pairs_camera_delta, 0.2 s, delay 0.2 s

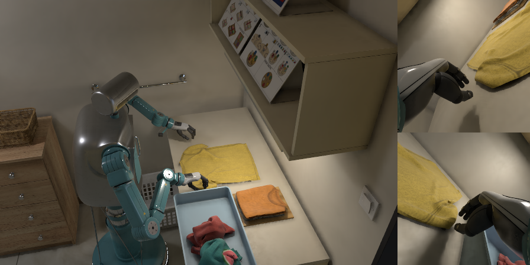R 10 280 1852, 43 68 60, 85 -53 -1, 21, tips 15 29 124, 21 65 125, 4 65 125. L -52 29 2178, 48 66 58, -87 29 39, 19, tips 15 -30 124, 21 -64 125, 4 -64 125. Base. Camera 1378, -3 -80 -60

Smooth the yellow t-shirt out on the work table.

R: position x=+7 y=-36 z=-23 rotation rx=+0.9 ry=-6.8 rz=-0.1 grip=+10 thumb thumb_x=+0 thumb_y=-6 thumb_z=+0 index index_x=+0 index_y=+6 index_z=+0 middle middle_x=+0 middle_y=+5 middle_z=+0 | L: position x=+7 y=-20 z=-33 rotation rx=+5.4 ry=+6.3 rz=+13.3 grip=+12 thumb thumb_x=+0 thumb_y=+8 thumb_z=+0 index index_x=+0 index_y=-8 index_z=+0 middle middle_x=+0 middle_y=-8 middle_z=+0
